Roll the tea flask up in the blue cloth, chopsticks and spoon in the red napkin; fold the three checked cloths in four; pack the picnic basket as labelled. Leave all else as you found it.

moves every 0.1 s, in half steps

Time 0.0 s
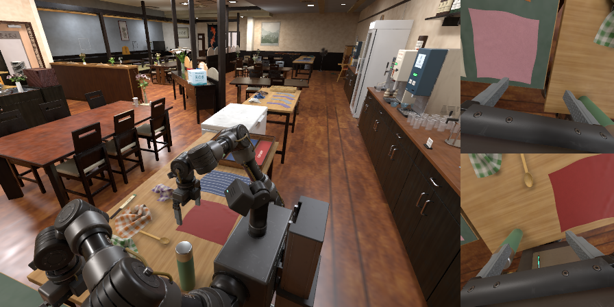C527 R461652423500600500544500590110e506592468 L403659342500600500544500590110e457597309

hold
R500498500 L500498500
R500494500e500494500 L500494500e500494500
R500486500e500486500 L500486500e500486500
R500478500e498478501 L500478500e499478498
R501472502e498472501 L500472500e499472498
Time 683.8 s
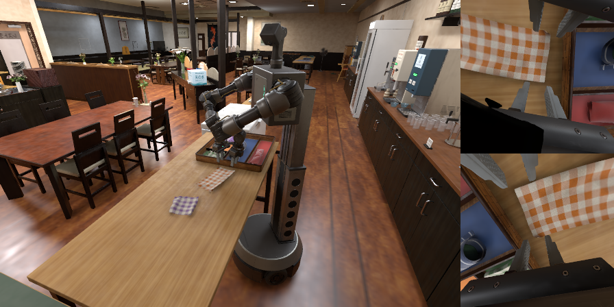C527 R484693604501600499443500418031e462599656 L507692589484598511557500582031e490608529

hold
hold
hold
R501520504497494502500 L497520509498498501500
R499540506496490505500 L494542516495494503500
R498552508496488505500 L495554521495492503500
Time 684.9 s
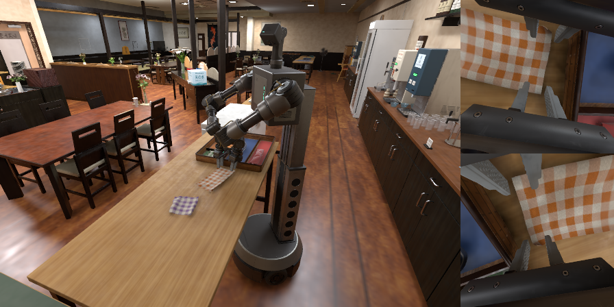C527 R484705605498600496451496413031e466607659 L506704593482598506552505585031e497617534

R500514500 L499514498
R500516500 L500514500e510516490
R500516500 L500514500e515522487
R499514498 L502514499e515520490
R500514500 L500514500e511512495
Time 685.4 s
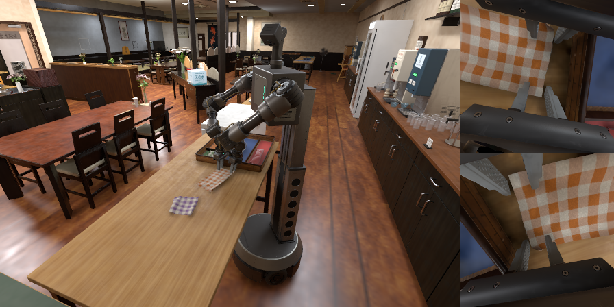C527 R483709605498600496451496413031e467609659 L506708593481598506552505585031e500621532

R503512501498500501497 L500512500500500500497
R502510499 L500508500500500500507
R502510499498500501492 L499504498498500501504
R498510497 L497504495
R497508495498500501497 L496502493498500501490
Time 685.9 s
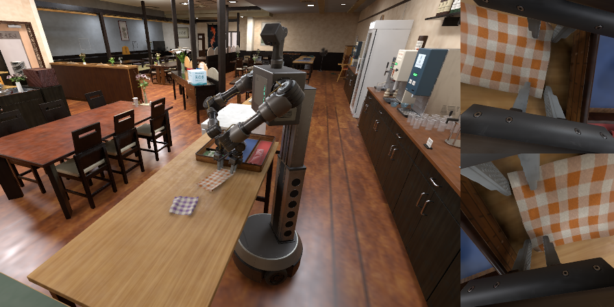C527 R484710605497600496451495413024e468610659 L506709593481598506552505585027e501622532

R496510493 L494504492497500502494
R496510493497500502496 L496502493497500502497
R496510493e500500500 L496504493
R497510495497500502495 L494504492498500501493
R496510493 L494504492497500502500
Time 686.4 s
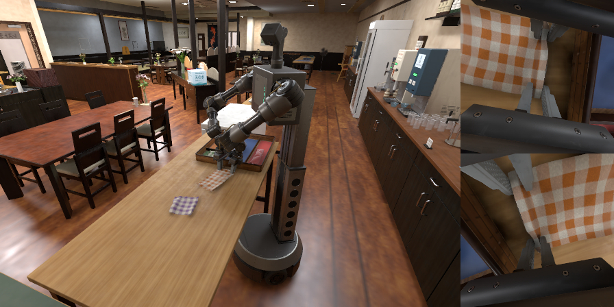C527 R483710603496600494451493413013e468609659 L506709593480598505552506585019e501622532

R494510495497500502496 L493504490496500501490
R496510493 L492504491496500501500
R497508495497502502495 L492504491497500502494
R496510493497502502500 L492504491495500503500
L492504491
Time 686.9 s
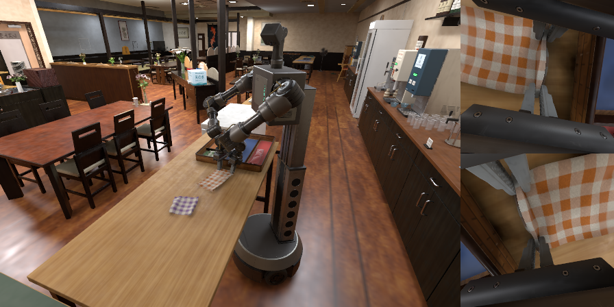C527 R483710602495600492451491413010e468609660 L505709591479598503552509585011e501622533

R495510496498500501500
R495510496498500501495 L493506493498500501495
hold
hold
hold
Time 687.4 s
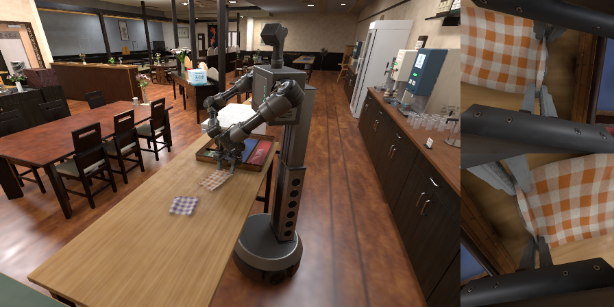C527 R483710602495599491451490413009e468609660 L505709591479598502552509585011e501622533

R498508497503500498500 L496504493503500498500
R497506499508500494500 L497502495508500494500
R497506499514500493500 L498500497510500493500
R498504501514502493500 L500498500512500492500
R501502502
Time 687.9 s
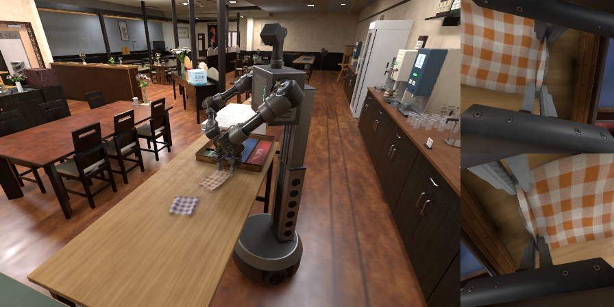C527 R482710602500600499451499413008e467609654 L504709590483598509552501585011e499622527

L499500503
hold
hold
hold
hold
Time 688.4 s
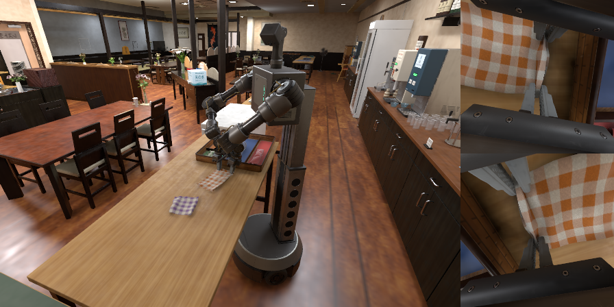C527 R482710602500600499451499413008e467609654 L504709591484598510552500585011e499621526

L500498500
R501500502 L500496500
R501496502 L500494500
R498492501 L499492498
R499488498 L499488498
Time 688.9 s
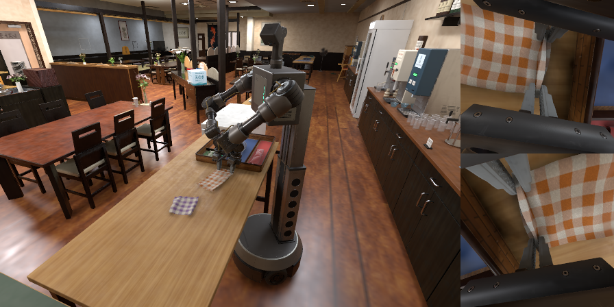C527 R482709602500600500451499413008e466608654 L504708591484598510552500585011e499621526

R498484497 L499486496
R497482495 L498484494
R497480495 L497482495
R498482494 L498484497
R498486497 L498488497e490490500
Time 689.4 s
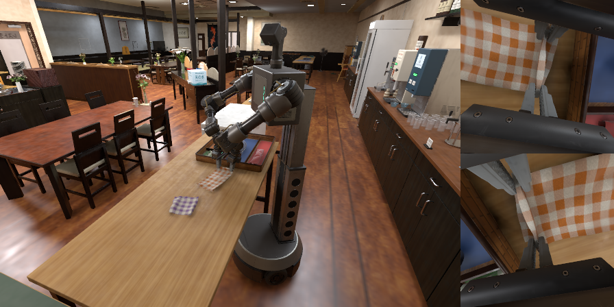C527 R482704601500600499450499413008e465606654 L504704590484598510552500585011e498620525

R499492498
L500498500
hold
hold
R503504501 L501502502
R503506501
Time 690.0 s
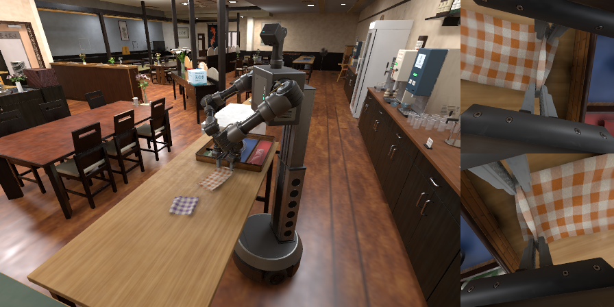C527 R482704601500600500450499413008e465606653 L504703590484598510552500585011e497619526

R502510503 L502506503
R502512503 L503510505
R503514505 L503512505
R502514503500500500515 L503510505
R503510505 L502508503
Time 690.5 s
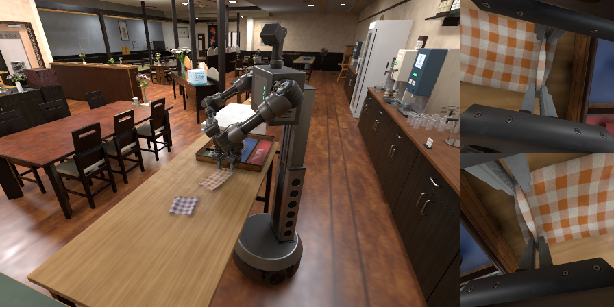C527 R482706602500600500451500413008e466608654 L504705591484598510552500585011e498620527

R505506504500500500512 L501506502
R505504504498500501500 L501504502
R505502504497500502509
R503500505497500502500
R502500506497500502514
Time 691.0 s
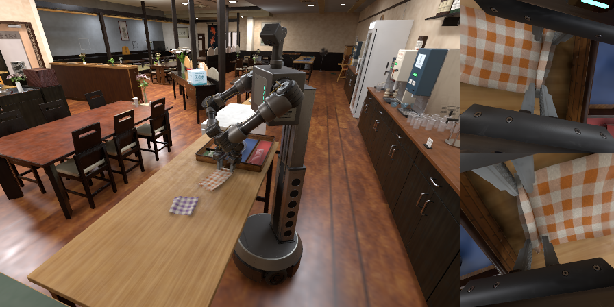C527 R483708603499600498451498413028e467608656 L505706591484598510552500585011e498620527

R503500505
R507498503498500501504
R508496502
R508496502
R506496501
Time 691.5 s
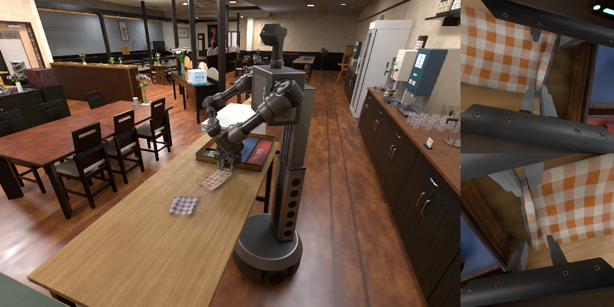C527 R485707604498600497451496413038e467609658 L505706591484598510552500585011e498620527

R504498502
hold
hold
R502500499
hold
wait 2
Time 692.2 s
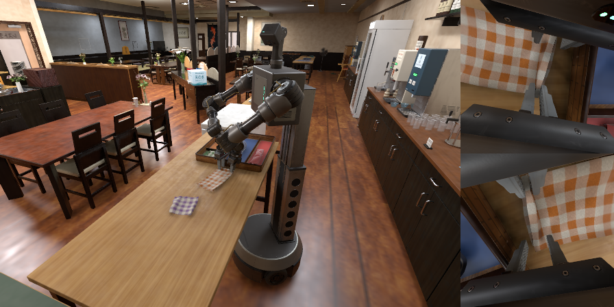C527 R485707604498600497451496413038e467609658 L505706591484598510552500585011e498620527

R500504500
R500510500
R501514502
R500512500
R500512500
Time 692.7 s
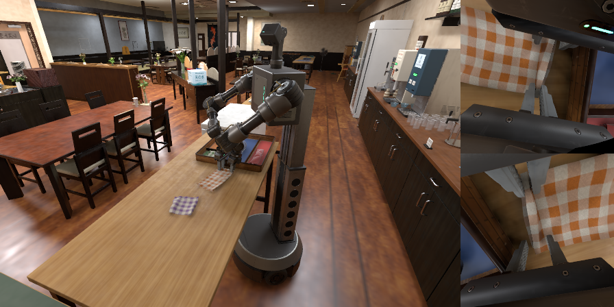C527 R485709604498600497451496413038e468610658 L505706591484598510552500585011e498620527

R500512500500500500496
R501508497
R499506496498500501494
R497506495
R498506497498500501496
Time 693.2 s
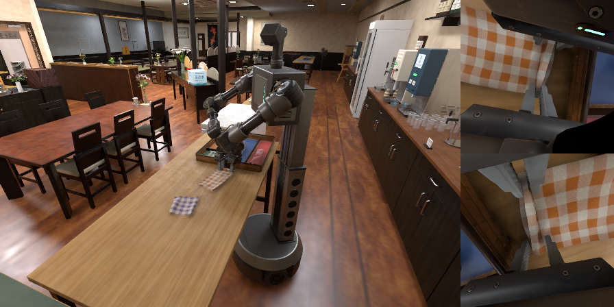C527 R485710604498600497451496413028e468610658 L505706591484598510552500585011e498620527

R497506495
R498506497498500501497
R497506495
R497506495497500502496
hold
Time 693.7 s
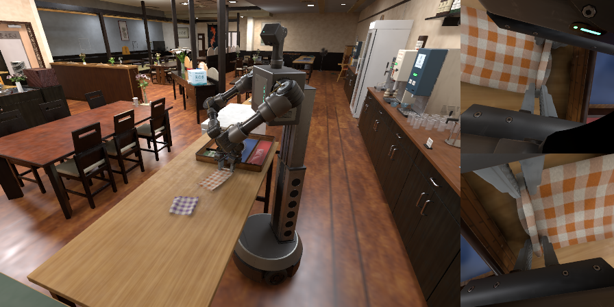C527 R485710603497600495451494413021e468610658 L505706591484598510552500585011e498620527

R497506495498500501496
R497506495498500501500
R496506493497500502495
R494506492
R496506493497500502497
